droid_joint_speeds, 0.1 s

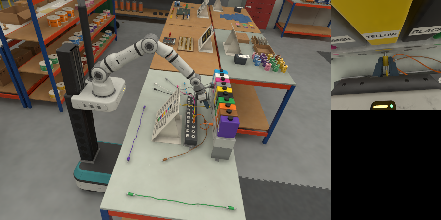R joints 0 50 81 -1 19 1, 805 4 138, 50 0 -87, 0 -100 0, 14. Torso joints 604. Base. Camera 599 -1275 1066, -5 78 -62, 99 12 7

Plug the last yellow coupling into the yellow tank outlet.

[0.01, 0.01, -0.02, 0.02, 0.01, -0.03, 1.00, 0.000, 0.000, 0.000, 0.00]
